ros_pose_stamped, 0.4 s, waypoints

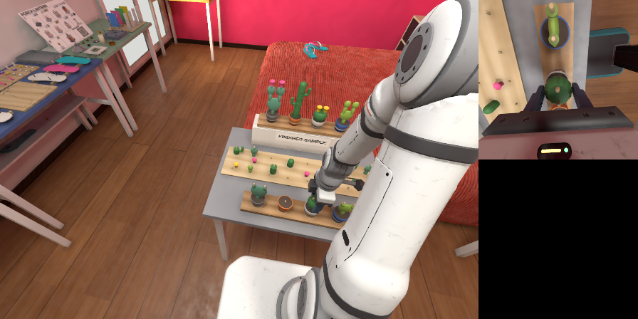R 390 -42 95, 0 0 -100, -100 2 0, 54. Base. Camera 0 162 752, 63 10 -77, 16 -99 0
pose: {position: {x: 0.3902, y: -0.0424, z: 0.0949}, orientation: {x: 0.701, y: -0.713, z: 0.002, w: 0.001}}
gripper: {position: 0.0544}
base: {forward: 0.0000, left: 0.0000, turn_left: 0.000}

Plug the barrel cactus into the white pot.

pose: {position: {x: 0.3907, y: -0.0427, z: 0.0932}, orientation: {x: 0.696, y: -0.718, z: -0.002, w: 0.001}}
gripper: {position: 0.0466}
base: {forward: 0.0004, left: 0.0000, turn_left: 0.000}
